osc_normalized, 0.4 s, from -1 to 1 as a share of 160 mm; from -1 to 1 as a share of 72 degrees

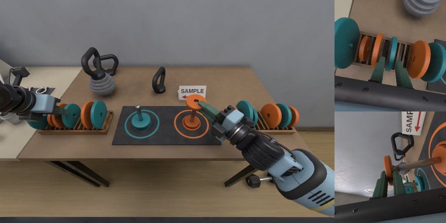R 515 -118 915, 78 62 -1, 0 -1 -100, 13. L 509 379 890, 45 -1 -89, 0 -100 1, 24. Base. Head 0 50. Camera 209 0 1252, 64 0 -77, 0 -100 0

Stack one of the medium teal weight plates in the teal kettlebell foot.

[0.007, -0.001, -0.199, -0.002, 0.003, 0.001, 1.00, 0.050, -0.003, -0.107, -0.001, -0.005, 0.000, 1.00, 0.000, 0.000, 0.000, 0.000, 0.000]
